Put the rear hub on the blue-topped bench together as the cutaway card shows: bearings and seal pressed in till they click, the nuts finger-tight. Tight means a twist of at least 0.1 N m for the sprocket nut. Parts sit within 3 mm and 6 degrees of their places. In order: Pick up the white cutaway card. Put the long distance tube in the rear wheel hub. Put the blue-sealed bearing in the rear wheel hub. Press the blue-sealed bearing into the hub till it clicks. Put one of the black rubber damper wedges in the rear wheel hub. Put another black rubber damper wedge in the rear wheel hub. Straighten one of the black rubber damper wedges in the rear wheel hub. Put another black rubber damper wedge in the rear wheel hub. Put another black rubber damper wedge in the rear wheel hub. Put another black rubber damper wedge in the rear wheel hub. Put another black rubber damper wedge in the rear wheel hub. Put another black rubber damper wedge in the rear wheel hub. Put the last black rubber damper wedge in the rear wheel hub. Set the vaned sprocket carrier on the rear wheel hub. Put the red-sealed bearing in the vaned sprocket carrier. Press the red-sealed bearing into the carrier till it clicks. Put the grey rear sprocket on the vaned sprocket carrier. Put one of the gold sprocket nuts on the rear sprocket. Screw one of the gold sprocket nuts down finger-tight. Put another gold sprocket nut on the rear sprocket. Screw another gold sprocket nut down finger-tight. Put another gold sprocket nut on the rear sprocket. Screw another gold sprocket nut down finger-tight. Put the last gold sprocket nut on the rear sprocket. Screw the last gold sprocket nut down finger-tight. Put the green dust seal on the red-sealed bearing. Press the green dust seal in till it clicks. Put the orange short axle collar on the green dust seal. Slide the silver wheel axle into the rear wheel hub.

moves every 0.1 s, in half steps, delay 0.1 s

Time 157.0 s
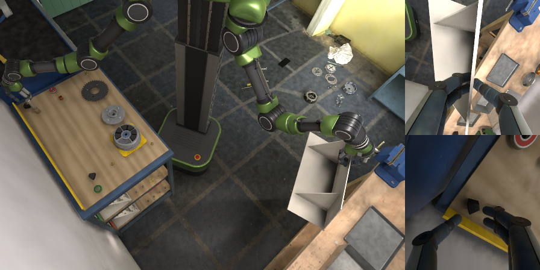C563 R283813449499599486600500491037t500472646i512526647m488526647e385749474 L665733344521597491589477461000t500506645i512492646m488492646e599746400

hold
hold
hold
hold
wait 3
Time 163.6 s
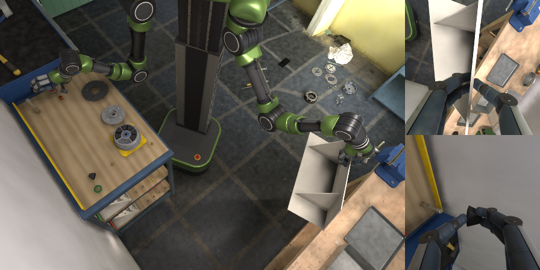C563 R338754428412533466476407472017t500483645i512514646m488520647e437775479 L665734344521597491589477461000t500506645i512492646m488492646e599746400

R518500497432522471500
R516498498434522467500
R514498498437520462500
R514498498440518457500
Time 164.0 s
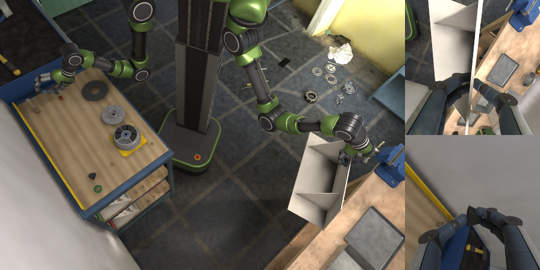C563 R341754428413535464460409509017t500483645i512514646m488520647e438775481 L665734344521597491589477461000t500506645i512492646m488492646e599746400

R515498496443518452500
R515496496446516447500
R515498496451514443500
R516498498454514440500
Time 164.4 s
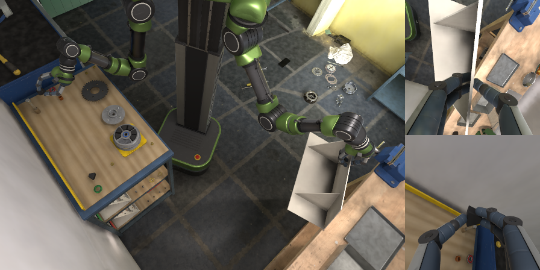C563 R344754426423549459436438546017t500483645i512514646m488520646e434774482 L665734344521597491589477461000t500506645i512492646m488492646e599746400

R516498498459512437500
R518498497465510433500
R521496494468508430500
R524498491474508428500
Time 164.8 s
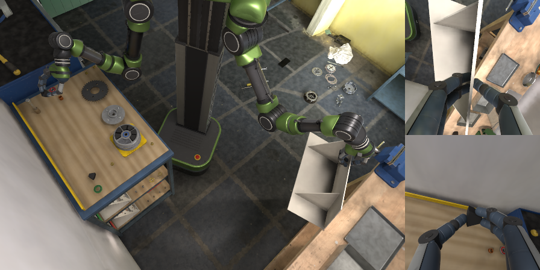C563 R348754425443565450424480561017t500483645i512514646m488520646e427773481 L665734344521597491589477461000t500506645i512492646m488492646e599746400

R530496489477508427500
R540496487485506425500
R551498482491506424500
R568498475504508426500
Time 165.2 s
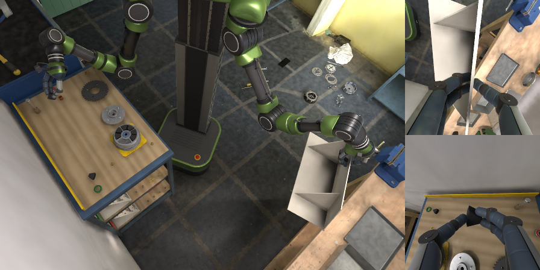C563 R354754422469578445426516565017t500483645i512514646m488520646e421771481 L665734344521597491589477461000t500506645i512492646m488492646e599746400

R588498465517512429500
R610496455530518437500
R627498448541524447500
R638498444546532458500
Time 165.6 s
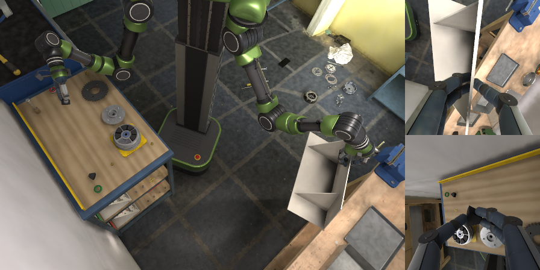C563 R374754414503591459446536576017t500483645i512513646m488520646e419770475 L665733344521597491589477461000t500506645i512492646m488492646e599746400

R643500445545534469500
R641506446538524481500
R639516448528508490500
R635532449526494497500
